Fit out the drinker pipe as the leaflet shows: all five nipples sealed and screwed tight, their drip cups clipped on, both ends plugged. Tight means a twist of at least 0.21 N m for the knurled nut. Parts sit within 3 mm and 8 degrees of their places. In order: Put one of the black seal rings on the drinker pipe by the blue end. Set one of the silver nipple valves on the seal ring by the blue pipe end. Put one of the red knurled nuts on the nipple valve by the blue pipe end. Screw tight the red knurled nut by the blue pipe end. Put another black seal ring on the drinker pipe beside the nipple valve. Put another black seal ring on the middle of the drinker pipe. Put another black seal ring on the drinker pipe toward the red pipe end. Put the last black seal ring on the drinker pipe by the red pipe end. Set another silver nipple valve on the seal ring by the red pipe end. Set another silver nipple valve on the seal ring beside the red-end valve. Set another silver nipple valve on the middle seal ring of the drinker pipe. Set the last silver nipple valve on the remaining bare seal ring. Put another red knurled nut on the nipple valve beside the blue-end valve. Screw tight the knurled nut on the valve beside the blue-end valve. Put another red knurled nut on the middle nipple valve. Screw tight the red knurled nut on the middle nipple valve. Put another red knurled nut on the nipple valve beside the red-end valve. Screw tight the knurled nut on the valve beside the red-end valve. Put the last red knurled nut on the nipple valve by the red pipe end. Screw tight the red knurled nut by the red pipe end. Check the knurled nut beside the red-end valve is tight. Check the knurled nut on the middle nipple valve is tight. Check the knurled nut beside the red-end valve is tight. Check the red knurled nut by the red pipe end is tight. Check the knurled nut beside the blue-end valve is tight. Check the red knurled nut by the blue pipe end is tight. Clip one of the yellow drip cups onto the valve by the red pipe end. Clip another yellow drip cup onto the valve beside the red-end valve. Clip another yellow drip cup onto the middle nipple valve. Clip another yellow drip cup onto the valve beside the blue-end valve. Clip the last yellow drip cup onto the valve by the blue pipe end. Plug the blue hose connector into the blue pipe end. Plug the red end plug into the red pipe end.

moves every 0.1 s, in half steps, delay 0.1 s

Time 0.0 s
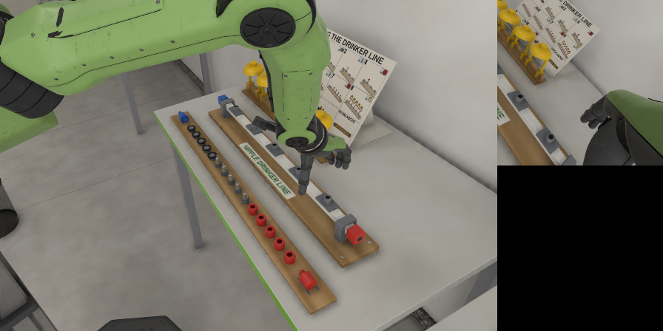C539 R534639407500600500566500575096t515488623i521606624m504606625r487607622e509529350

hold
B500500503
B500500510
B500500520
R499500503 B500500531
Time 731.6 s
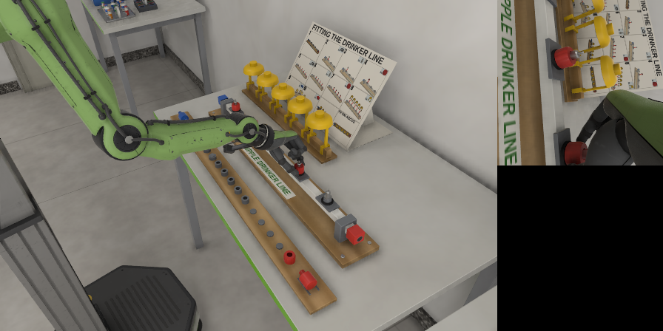C539 R527673454553580473545500589013t515527624i515567626m507543574r490541566e435608407

Rt500502499i500496499
R500500500504506505500t501509497i502490497m500500498r500500498
R503500501506514513500t501516495i502484495m500500497r500500497
R503498501509520516500t502518495i503482494m500500497r500500497
R503498501512524517500m500500497r500500497
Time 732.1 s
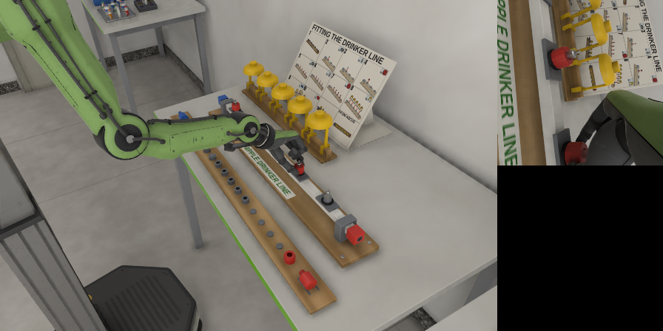C539 R527673454549583472549500587011t515528624i515565625m507543573r490541564e436607408

R504498499512526517500t502518495m500500497r500500497
R504498499512526517500m500500497r500500497
R504498499511526515500m500500497r500500497
R504498499513526515500
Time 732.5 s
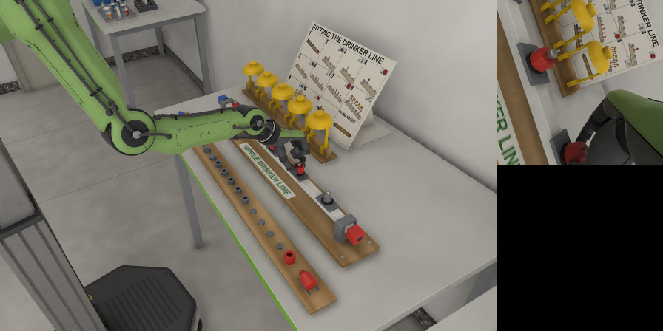C539 R527673454534590472563500577011t514529624i516565625m507544569r490541560e439607410

R504498499512526513500m500500497r500501497
R504498499514526512500
R502498499514526510500t503518495m500500497
R502500499514528510500m500501498r500501499
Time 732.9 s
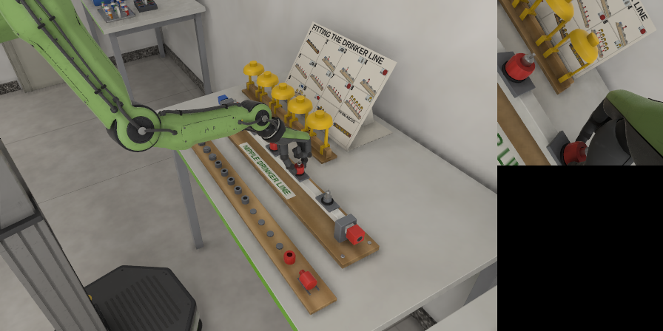C539 R527673454520595476577500564011t515529624i516565625m507544565r490542557e442606411

R504500499514528510500
R502498499516528510500
R502498499515528508500
R502500499515528508500
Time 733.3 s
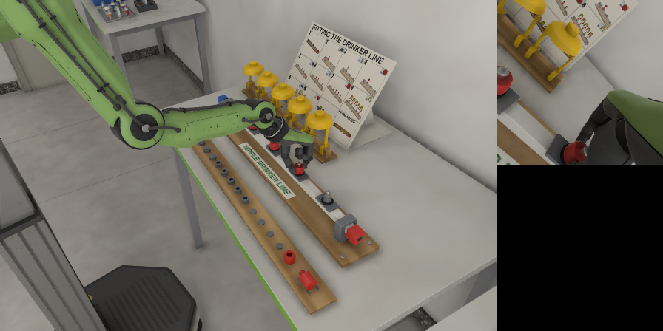C539 R527673454509598483588500548011t515528624i516565625m507545563r490542556e443605412

R501500497516528505500
R501500497516528505500
R501500497516526505500
R501500497518526505500
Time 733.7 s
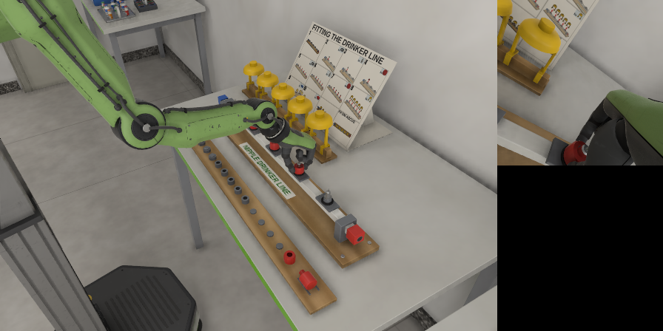C539 R527673454502600494595500530011t514529624i516565625m507545563r490543556e444604411

R499500498518526503500
R499498498520526502500
R499500498520526502500
R499500498520526502500t504518495m500501499r500501500
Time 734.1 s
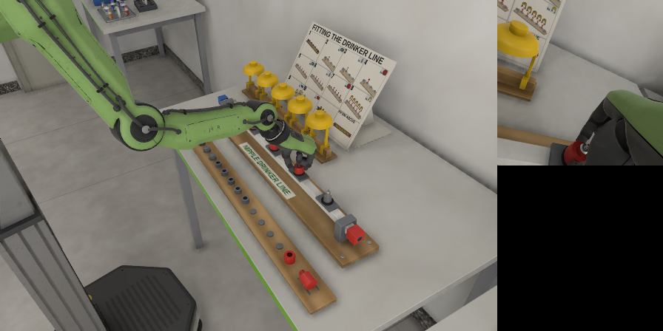C539 R527673454499600506599500512011t514529624i516565625m507545563r490543556e444605410

R499500496521524500500
R499500496523524499500
R499500496525524499500
R499500496524522497500
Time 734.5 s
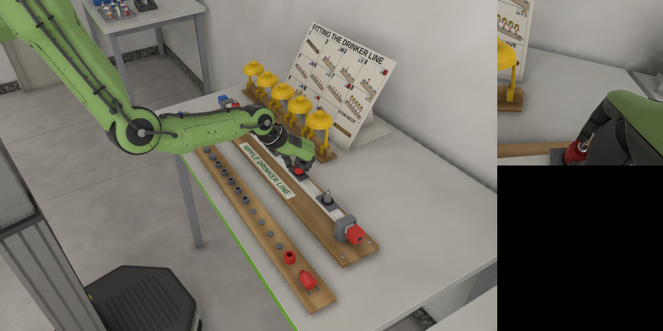C539 R527673454501598521600500494011t515529624i516565625m507545562r490543556e442605407

R499500496524520497500
R499500498524518495500
R497500499524514495500
R497500499519510494500
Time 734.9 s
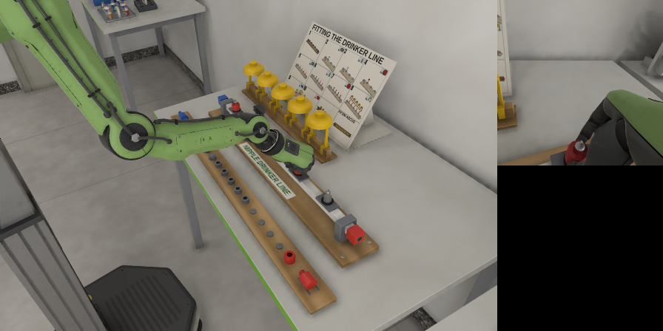C539 R527673454507593537598501480012t515529624i516564625m507546562r490543556e440606404

R499500498511506496500t505518494i502484495
hold
hold
Rt503514496i502488497
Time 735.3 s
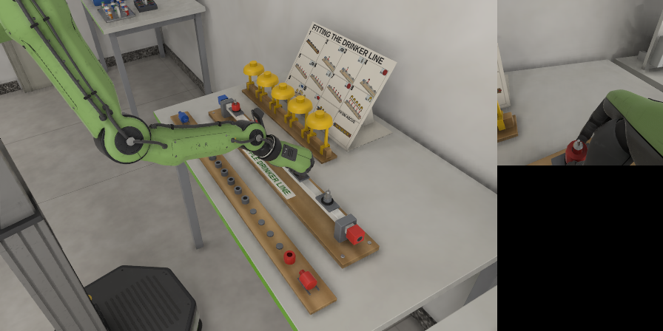C539 R527673454511589545597500475011t516529624i515565625m507545562r490543556e438606402

Rt501505499i501496499
Rt500499500i500501500
Rt500498500i500502500
Rt500497500i500503500
Rt500497500i500503500
hold
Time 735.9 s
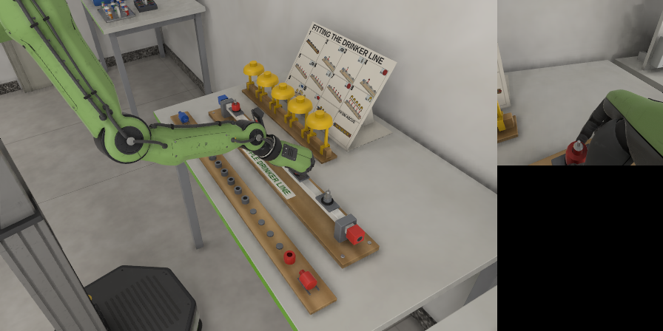C539 R527673454512589545597500475016t515525624i515567625m507545562r490543556e438606402

Rt500498500m500499504r500498504
R498500501498500501500i500501500m500499506r500497506
R499500503490494503500i500501500m500500506r500497507
R500500506478488505500i500501500m499500506r500499505
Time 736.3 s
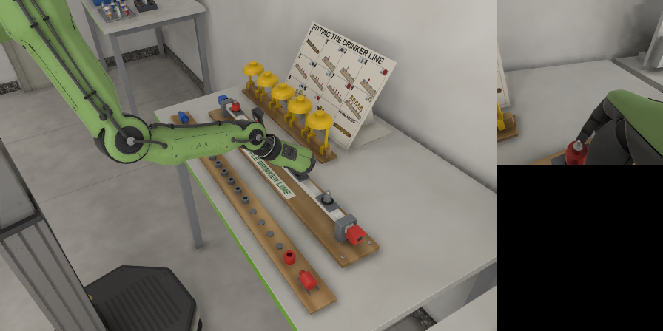C539 R527673454511589544597500475019t515523624i515570625m507544567r490541561e438606402

R502498506473482506500m499499505r500500504
R502498506470480505500m500500502
R502498506472476504500m500500502
R502498506473476502500m500500502
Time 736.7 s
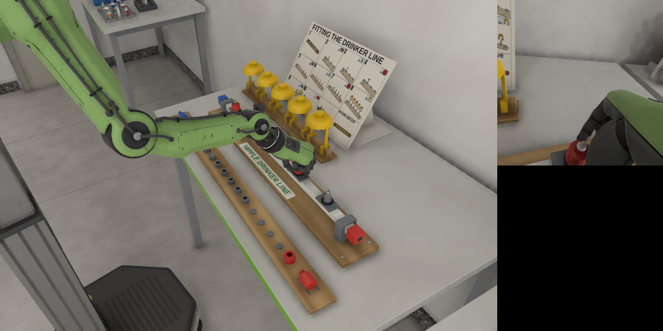C539 R527673454503596527599500488020t515523624i515571625m506544572r490540565e441606406

R501498504475474501500
R501498504475472499500
R499500504477472499500
R499500504479472498500
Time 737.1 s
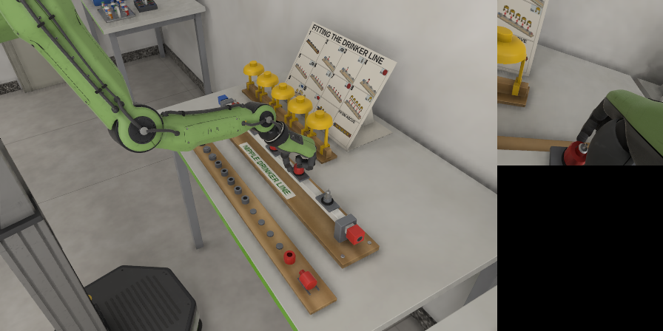C539 R527673454499600510600500507019t515523624i515571625m506544574r490540566e443605409

R499500504480470496500
R499498504480470496500
R497500505480470496500
R497500505481470493500
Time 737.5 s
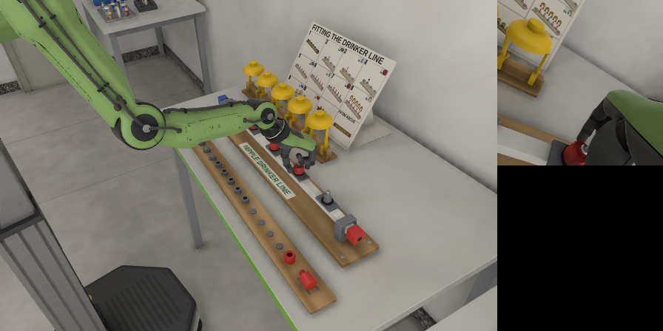C539 R527673454501600495596500528019t515523624i515571625m506544574r490540566e444605411

R497502503481468493500
R497502503482468491500
R497500503482470491500
R494502502484470490500
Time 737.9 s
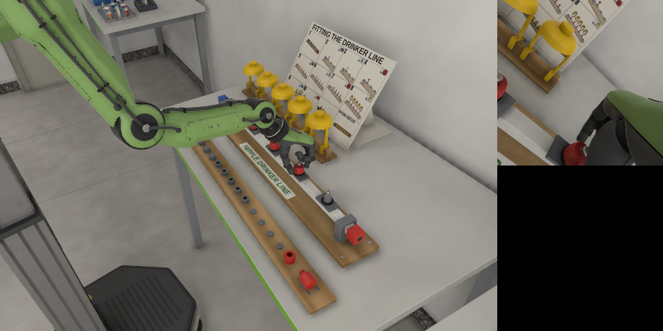C539 R527673454509598483587500548019t515523624i515571625m506544574r490540566e443605412

R497502503484470488500
R497502503484470488500
R497502503483470486500m500500501
R494502502485470486500
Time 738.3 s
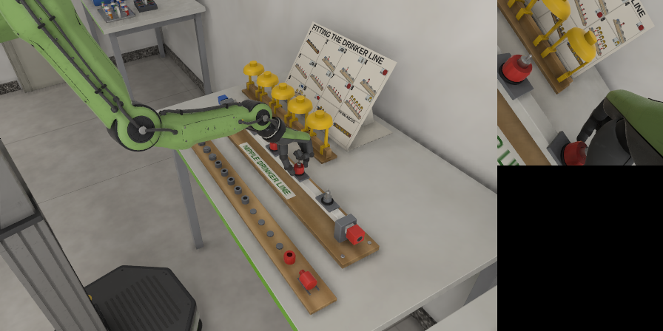C539 R527673454521594475575501566019t515523624i515571625m506544574r490540566e442606411

R494502502485470484500
R496500499486472483500
R496500499488472481500
R496502499488472481500
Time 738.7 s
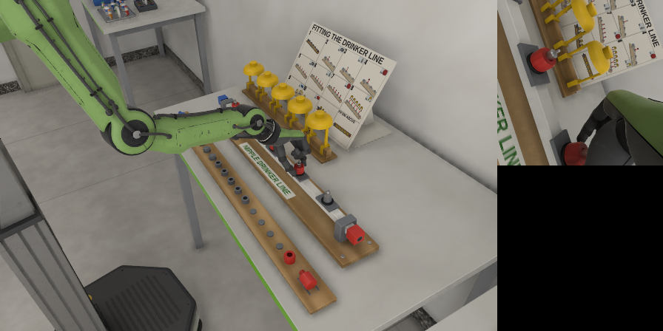C539 R527673454538588472560500580019t515523624i515571625m506543574r490540566e439607410

R496502501488474483500
R496502501491480484500
R498502501495488491500
hold
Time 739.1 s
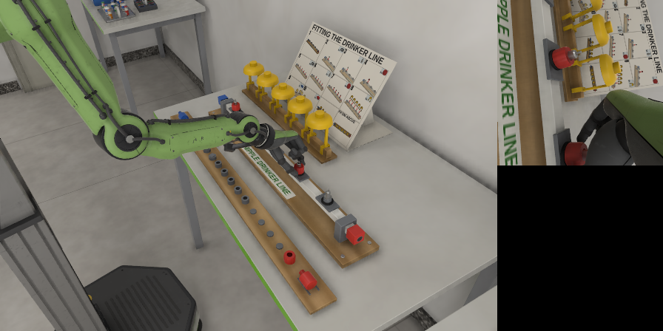C539 R527673454553581473546500589019t515523624i515571625m506543574r490540566e435608408

hold
R500500500500500500500
Rt500504500i500497500
Rt500505500i500496500
Rt500505500i500496500
Rt500501500i500496500
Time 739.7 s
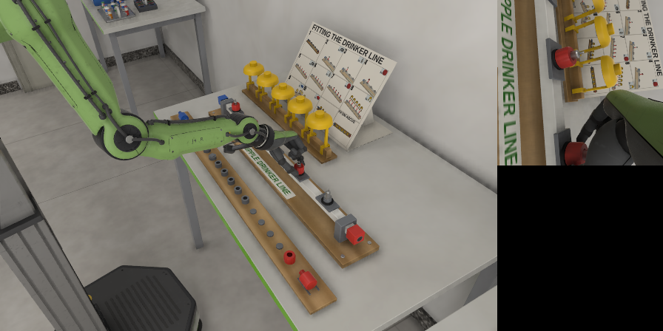C539 R527673454553580473545501589016t515526624i515569625m506543574r490540566e435608408

Ri500499500
Rt501508498i501493498m500500499r500500499
Rt501515496i502487496m500500497r500500497
Rt501519494i502483494
Rm500500497r500500497
R500498500504506505500t502518495m500500497r500500497
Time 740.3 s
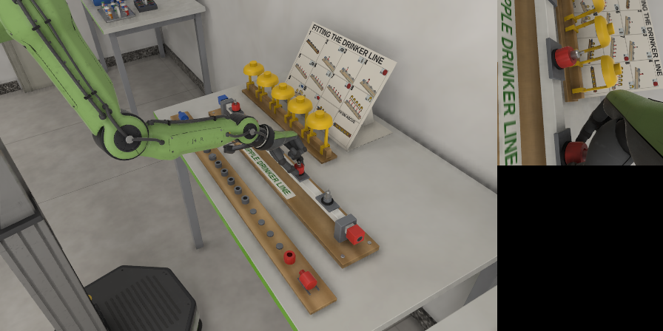C539 R527673454553580473545501589012t515528624i516566625m506544572r490540563e435608408

R503496501505514511500m500500497
R504496501509520516500i503483495m500500497r500500497
R504496501512524517500
R504498501512526517500m500500497r500501497
